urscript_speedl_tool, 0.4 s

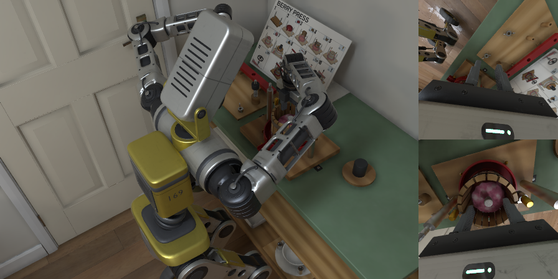R 189 1052 1117, 0 100 0, 53 0 -85, 64. L -25 977 1309, 0 100 0, 48 0 88, 32. Base. Camera 1198, -7 72 69, 100 9 0

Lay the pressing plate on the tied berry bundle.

speedl(in_tool([0.046, 0.136, -0.115, 0.00, 0.01, -0.49]), a=5) # right
rq_move(107) # right
speedl(in_tool([0.000, 0.000, 0.000, 0.00, 0.00, 0.00]), a=5) # left
rq_move(180) # left
set_base([0.000, 0.000, 0.000])
